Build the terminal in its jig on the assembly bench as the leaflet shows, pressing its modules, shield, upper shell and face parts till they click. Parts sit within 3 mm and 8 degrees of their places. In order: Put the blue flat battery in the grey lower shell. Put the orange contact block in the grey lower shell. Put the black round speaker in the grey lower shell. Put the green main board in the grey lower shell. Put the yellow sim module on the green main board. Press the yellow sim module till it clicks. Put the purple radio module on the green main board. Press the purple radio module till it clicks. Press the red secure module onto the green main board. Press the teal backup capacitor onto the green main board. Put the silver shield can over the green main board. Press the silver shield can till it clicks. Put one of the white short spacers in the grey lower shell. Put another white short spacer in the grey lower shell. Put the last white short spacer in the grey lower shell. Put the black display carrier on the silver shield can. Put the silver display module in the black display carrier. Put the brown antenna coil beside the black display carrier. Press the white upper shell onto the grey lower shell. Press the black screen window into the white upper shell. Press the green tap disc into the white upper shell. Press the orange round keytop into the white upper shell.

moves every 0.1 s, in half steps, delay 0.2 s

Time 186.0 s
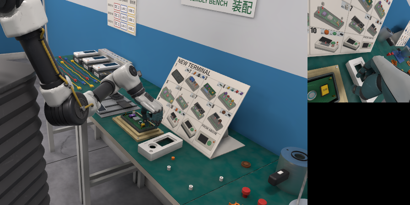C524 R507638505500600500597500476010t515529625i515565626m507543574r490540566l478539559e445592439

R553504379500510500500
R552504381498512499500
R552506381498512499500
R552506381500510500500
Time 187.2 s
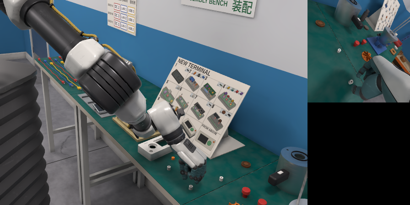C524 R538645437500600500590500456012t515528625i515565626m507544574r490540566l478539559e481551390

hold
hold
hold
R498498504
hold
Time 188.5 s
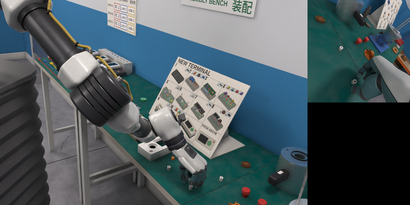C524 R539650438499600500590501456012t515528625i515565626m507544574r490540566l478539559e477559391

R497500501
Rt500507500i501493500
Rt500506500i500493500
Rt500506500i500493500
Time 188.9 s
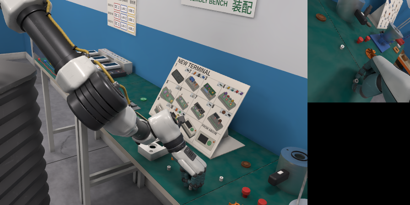C524 R539652438499600500590501456004t515533625i516560626m507544574r490540566l478539559e475562392

R499498502t500504498i500495498
Rt500506497i501493497m500500498r500501498l500501498
Rm500500497r500500497l501500497
R498494504t501506498i501494498m500500497r500500497l501500497
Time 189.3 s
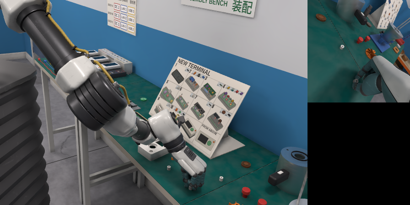C524 R539652438499600500590501456001t515535625i516558627m507544574r490540566l478539559e475562392

R498490504m500500497r500500497l501500498
R498474504
R497454505m500500497r500501498l500501498
R488448532498506499500
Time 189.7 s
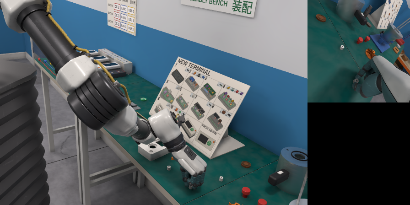C524 R539651438499600500590501456001t515535624i516558626m507544570r490540562l479539556e475561392

R471456573498512499500
R458470606500518500500
R452480619499520502500
R452484623499520502500
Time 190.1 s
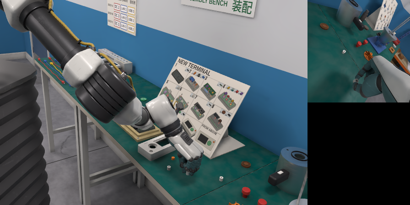C524 R535642448500600500587500451001t515535624i516558626m507544568r490541561l479540554e479557393

R452486623500520500500
R451486621498520499500
R451486621498520499500
R453484621500520500500
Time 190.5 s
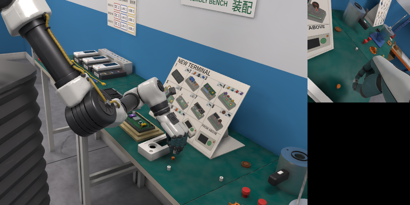C524 R525639472499600500579501439001t515535624i516558626m507544568r491541561l479540554e467580414

R454484620500520500500
R452484619500520500500
R452486619501520498500
R453484617501520498500
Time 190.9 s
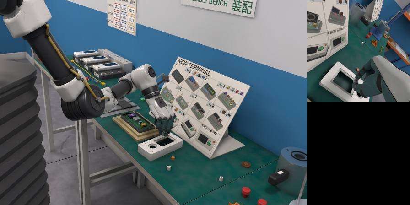C524 R516637497499600500569501428001t515535624i516558626m507544568r491541561l479540554e455588444

R455484613500520500500
R463494591500516500500
R475516555500510500500
R488524521
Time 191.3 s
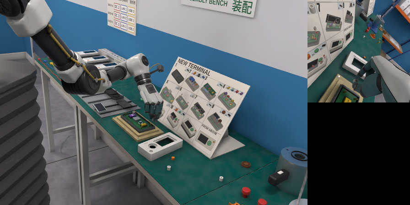C524 R507634521499600500559500419001t515535624i516558626m507544568r491541561l479540554e447581472

hold
R499500497
Rt499505499r499501499
hold
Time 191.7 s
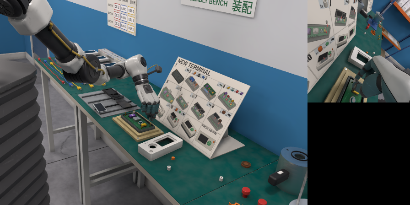C524 R505638526499600500556500417001t516535624i516558626m507544568r491541561l479540554e446575481

hold
R496496498
R496496494
R495498487
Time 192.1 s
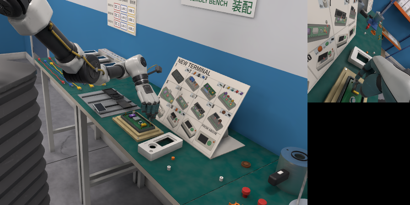C524 R504638526499600500556500417001t515535625i516558626m507544568r490542560l479540554e446575481

R495502487
R497506492
R497506497
hold
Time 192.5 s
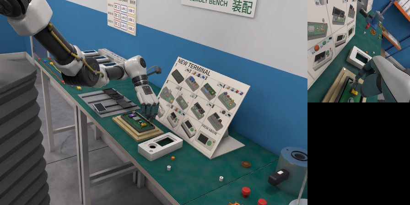C524 R504639524499600500556500417001t515535625i516558626m507544568r490542560l479540554e445576479

hold
R498496499
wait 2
R498500499
R498506499
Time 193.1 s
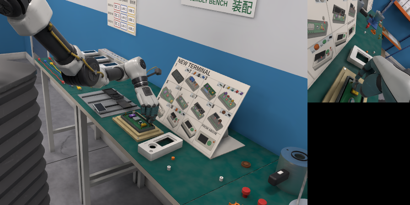C524 R504640524499600500556500417001t515535625i516558626m507544568r490542560l479540554e445576479

R496508498
R496508498
R498508499
R498508499
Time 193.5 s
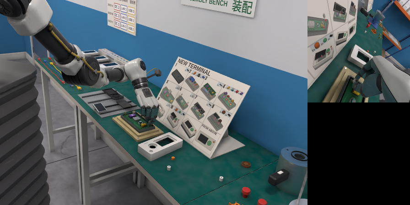C524 R504642524499600500556500417001t515535625i516558626m507544568r490542560l479540554e445576480

R496508498i501495498
R496506498
hold
R498496499
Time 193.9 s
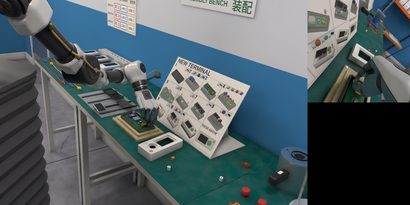C524 R504644524499600500556500417001t515535625i516557626m507544568r490542560l479540554e445575481

hold
Rt501506498
hold
hold
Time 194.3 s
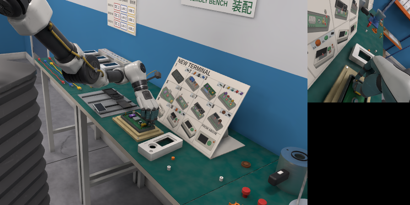C524 R504644524499600500556500417001t515535625i516558625m507544568r490542560l479540554e445575481

hold
R496494498t500503499i501497499
Rt499500500i499500500
R496494498t500498500i500502500
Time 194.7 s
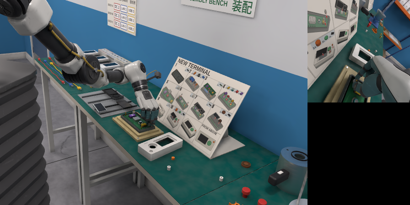C524 R504644524499600500556500417001t515535624i516558625m507544568r490542560l479540554e445575481

R499490497t500496500i499504500
R499468497t500495500i500504500
R504448491501496498500t500498500i500502500m500500501r500500501l500500501
R529454461501478498500t500498500i500503500m500499503r500500502l500499502
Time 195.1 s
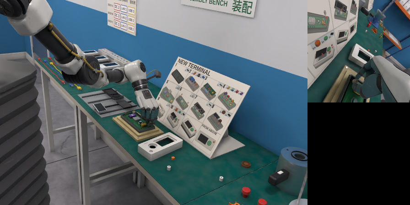C524 R504643524499600500556500417005t515532624i516561625m507544568r490542560l479540554e445575481

R557474425498458499500m500499504l501498503
R576492401498444499500i499502500r500500502l501499503
R581502396500438500500t500499500m499500502r500500502
R583508395500438500500m499500502r500500502
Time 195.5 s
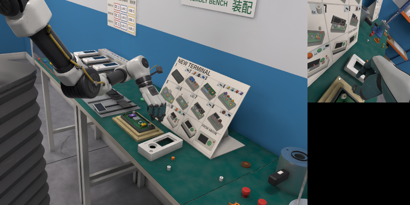C524 R512636514500600499571500430009t515530624i516564625m507543571r490541562l479539557e448582468

R582508399501438498500r500500502l500500502
R580508398501438498500m500501502
R580508398501438498500t500499500i500501500r500499501
R580508398502440501500r500499501
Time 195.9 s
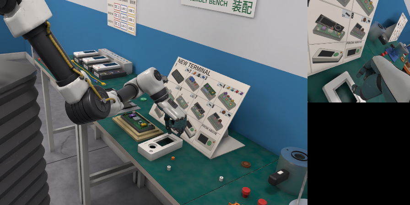C524 R530638493500600499595500468009t515529624i515564626m506543573r490541564l479539559e460586437

R580508398502440501500
R582508397500438500500
R581506401501440498500
R570504415503450499500
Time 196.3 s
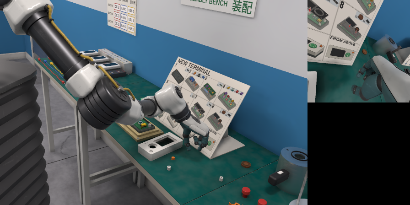C524 R546640472500600499599500511011t515528624i515565626m506544574r490540565l479539560e476570408

R556502431502460501500
R548502438500464500500
R540510450501472498500
R527522464501480498500
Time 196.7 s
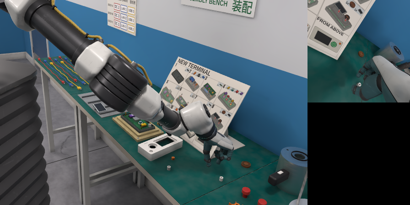C524 R560642456500600500589501545011t515528624i515565626m506544574r490540566l479539560e485554399

R513522482501488498500
hold
hold
hold
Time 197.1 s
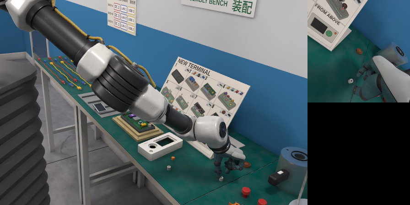C524 R566646449500600501583499556011t515528624i515565626m506544574r490540566l479539560e485555402

hold
hold
R493494501
hold
R493494501
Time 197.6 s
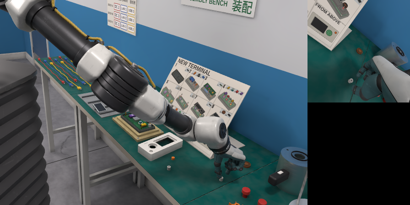C524 R566647449501600501583499556011t515528624i515565626m506544574r490540566l479539560e485556402

hold
hold
R494504508
R494514513499500502500
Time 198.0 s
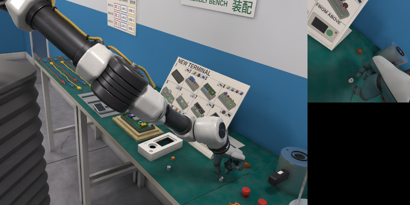C524 R566646449501600500583499556011t515528624i515565626m506544574r490540566l479539560e485555401

R494522513
R494520508
R496512505
Rt500505500i500495500
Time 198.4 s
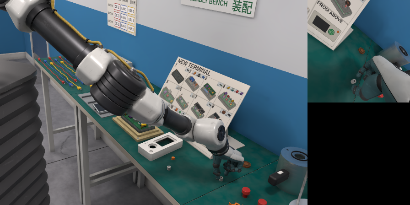C524 R565650451500600500583500556011t515528624i515565626m506544574r490540566l479539560e484559405

R496496500
R496496500t500505500i500494500
Rt500504500i501494500
R495496502t500504500i501494500
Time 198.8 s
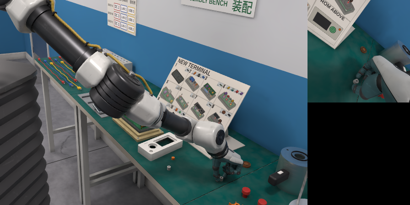C524 R565652451500600500583500556006t515532624i515562626m506544574r490540566l479539560e483562407

Rt500504500i501493500
Rt501504499i501495498m500500499l500500499
Rt501505498i501494497m500500497r500500498l501501498
R495494502r500500497l501500497
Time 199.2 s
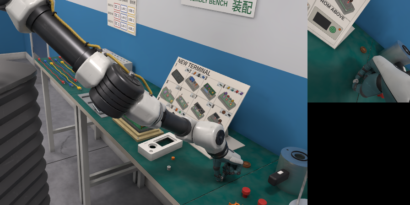C524 R565652451500600500583500556002t515534625i516558627m506544574r490540566l479539560e483562407

R495488502t500505498m500500497l501500497
R494470504m500500497r500500497
R490448507
R471444531498494499500m500500497r500501498l500501499
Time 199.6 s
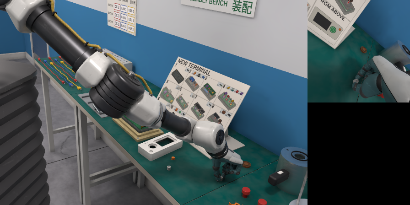C524 R565651451500600500583500556001t516534624i516557625m506544571r490540563l479539557e483561406

R438458564500486500500
R412474592500482500500
R405482602500480500500
R404486603500478500500
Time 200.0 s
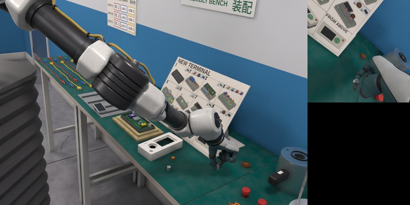C524 R560643457500600500580500560001t516535624i516557625m506544568r490541561l479540555e486553399

R405488602501478503500
R405486602501478503500
R404486603500478500500
R404488603500478500500
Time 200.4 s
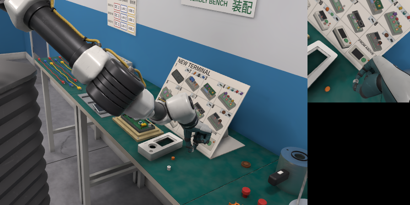C524 R540640478500600500570500571001t516535624i516557625m506544568r490541561l479540555e482558399

R404488603500480500500
R407488602500480500500
R407488602500478500500
R408488601499478502500
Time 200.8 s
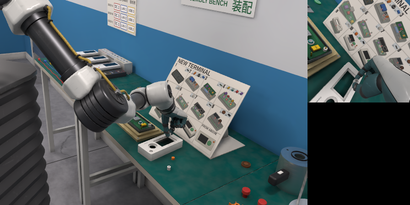C524 R521638499500600500559500581001t516535624i516557625m506544568r490541561l479540555e472573408

R407488602501478503500
R406488604502478501500
R405488602500480500500
R406486600500480500500
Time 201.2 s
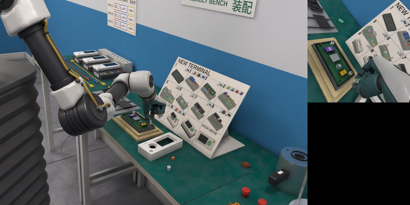C524 R502636520500600500546500589001t516535624i516557625m506544568r490541561l479540555e458587425

R410488595500480500500
R426498580500482500500
R452516553500488500500
R477524522
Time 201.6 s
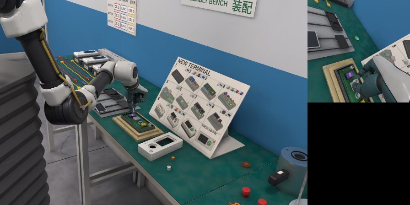C524 R483635540500600500532500595001t516535624i516557625m506544568r490541561l479540555e441592446

hold
hold
R498496499
hold
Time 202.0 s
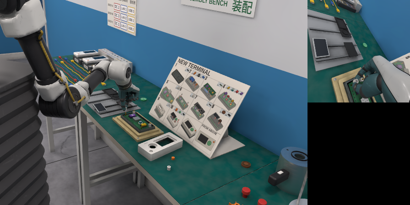C524 R476638547500600499527501596001t516535624i516557625m506544568r490541561l479540555e436592453

R498498499
R502502496503500499500
R503508493
hold
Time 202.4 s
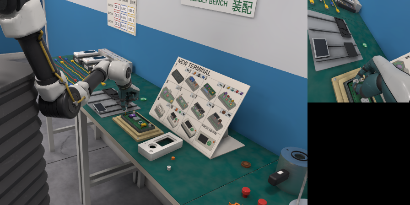C524 R476638547500600500527501596001t516535624i516557625m506544568r490541561l479540555e436592453

hold
R498498499
hold
hold
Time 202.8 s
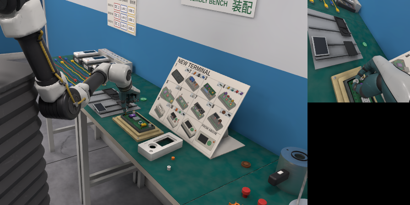C524 R477640546500600501527499596001t516535624i516557625m506544568r490541561l479540555e436592451

hold
hold
R501498498
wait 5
R496500500
R496504500
R496508498
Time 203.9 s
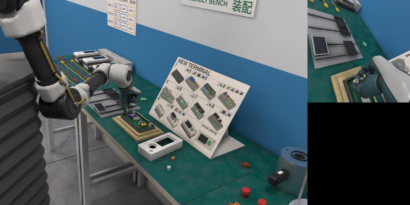C524 R478640546500600501527499596001t516535624i516557625m506544568r490541561l479540555e436592451

R498510499
R498510499
R497508501
R498508499
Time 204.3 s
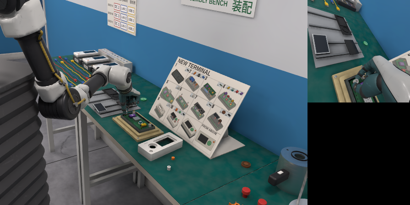C524 R477642546500600501527500596001t516534624i516557625m506544568r490541561l479540555e436592451

R498506499
hold
hold
R498496499498500499500t500504499i501497499r500500499l500500499
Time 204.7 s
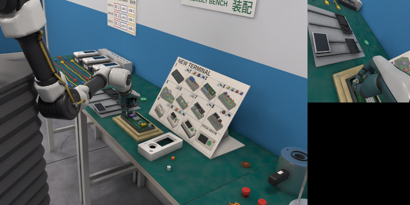C524 R477644546500600501527499596001t515534624i516557625m506544568r490541561l479540555e436592451

Rt500502500i500498500
R497494501t500499500i500501500r500500501l500500501
R498490499t500497500i499502500r500500501l500500501
R498468499t500495500i499504500
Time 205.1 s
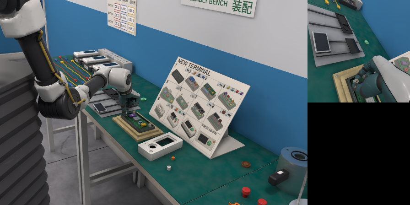C524 R477644546500600500527500596001t515534624i516557626m506544568r490541560l478540554e436592452

R504448491500502500500t500501500i500500499
R521452459500512500500t500498500i500505500m500500502r500500501l501500501
R539472419500524500500m500499503r500500502l500500502
R554492393500530500500i499505500m500499505r500499503
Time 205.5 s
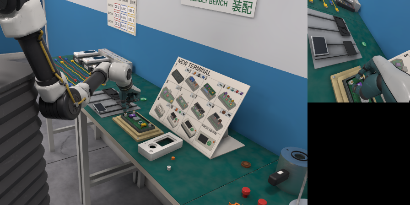C524 R478637545500600500529500596005t515532624i516559625m506544568r490541561l478540555e436592451

R560502383500534500500r500499503l500500502
R560508383500534500500t500499500r500500502
R558508384500534500500m500500502r500500502
R558510384500534500500l500500501
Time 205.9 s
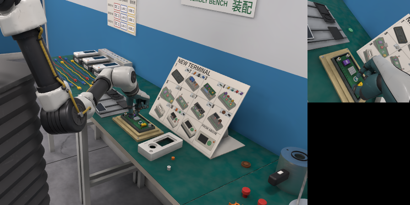C524 R490636523500600500549500587009t515530624i515564625m506543573r490540564l478540558e444593432

R559510386498534499500t500499500i500501500
R561510387498534499500
R559510386500534500500t500499500l501499501
R560510384500536500500
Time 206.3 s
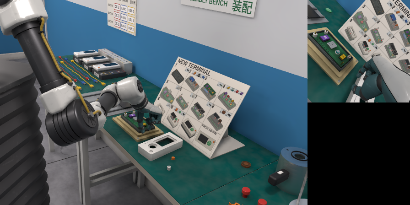C524 R502639499500600500568500573010t515529624i515565625m506543574r490540566l478540559e457584408

R559508386500536500500
R558508388498534499500
R555512395498532499500
R540520426500524500500
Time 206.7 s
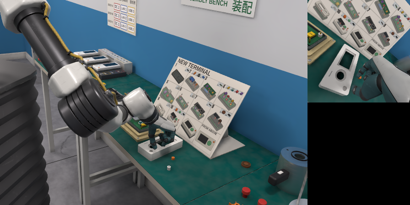C524 R515641475500600500584500554011t515528624i515565625m506543574r490540566l479539560e470565391

R523526460500514500500
R508520484
hold
hold
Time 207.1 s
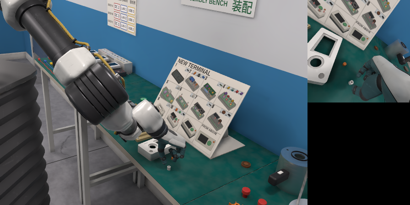C524 R523646461500600500591500541011t515528624i515565625m506543574r490540566l479539560e476555386

hold
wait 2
R498498504
hold
R498496504
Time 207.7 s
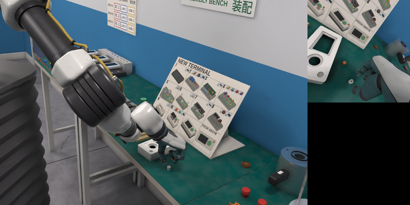C524 R523646461500600500591500541011t515528624i515565625m506543574r490540566l479539560e475556386

hold
hold
R499498502
R500504504
R499514506
